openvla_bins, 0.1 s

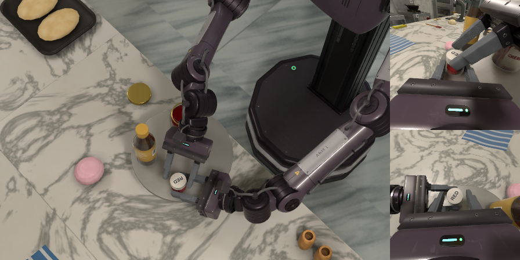R -42 121 1541, -25 88 39, -93 -33 16, 54. L -38 141 1571, -89 -21 40, 37 -84 40, 44. Camera 1579, -1 -44 -90

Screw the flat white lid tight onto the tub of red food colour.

127 128 128 128 119 110 32 128 128 128 128 128 128 80
